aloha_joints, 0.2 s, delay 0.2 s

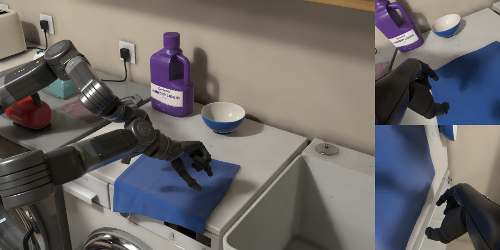R joints 138 30 -121 85 -112 40 -173, 738 -163 918, 57 -41 -72, 62 78 4, 34, tips 15 13 124, 15 80 125, 6 44 74, -10 40 66, -21 39 59. L joints 133 5 -97 82 78 -105 132, 600 3 942, 25 -11 -96, -54 -84 -4, 33, tips 15 -13 124, 15 -80 125, 6 -43 75, -10 -40 66, -21 -39 59. Torso joints 112. Camera 530 -1107 1615, 15 86 -49, 99 -17 1
[2.326, 0.092, -1.698, 1.431, 1.356, -1.832, 2.303, 0.35, 0.015, -0.013, 0.124, 0.015, -0.080, 0.125, 0.006, -0.043, 0.075, -0.010, -0.040, 0.066, -0.021, -0.039, 0.059, 2.401, 0.521, -2.115, 1.492, -1.952, 0.689, -3.012, 0.35, 0.015, 0.013, 0.124, 0.015, 0.080, 0.125, 0.006, 0.044, 0.074, -0.010, 0.040, 0.066, -0.021, 0.039, 0.059, 0.112]

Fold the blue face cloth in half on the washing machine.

[2.368, 0.089, -1.709, 1.530, 1.438, -1.810, 2.432, 0.35, 0.015, -0.013, 0.124, 0.015, -0.081, 0.125, 0.006, -0.043, 0.075, -0.010, -0.040, 0.066, -0.022, -0.039, 0.059, 2.477, 0.343, -2.385, 1.399, -1.880, 0.443, -2.982, 0.35, 0.015, 0.012, 0.124, 0.015, 0.080, 0.125, 0.006, 0.043, 0.075, -0.010, 0.040, 0.066, -0.021, 0.040, 0.060, 0.113]
